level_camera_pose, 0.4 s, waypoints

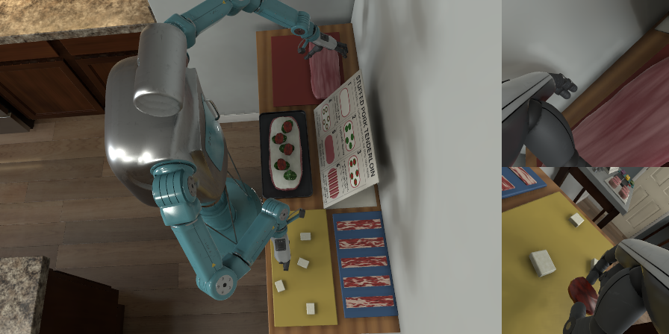R -21 1461 271, 0 100 0, 5 0 -100, 17, tips 17 24 107, 18 68 107, 6 45 63. L 173 1436 1070, 0 100 0, -100 0 -1, 96, tips 15 32 111, 21 -125 112, 4 -125 113. Base. Camera 2367, -9 92 38, 100 9 0
R495865318500600500505500400017t500500500i500500500m500500500 L543859517500600500400500499096t500500500i500500500m500500500 B500500500

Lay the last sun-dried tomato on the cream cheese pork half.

R497859341500600500550500414002t501505498i501494498 Lt499501499
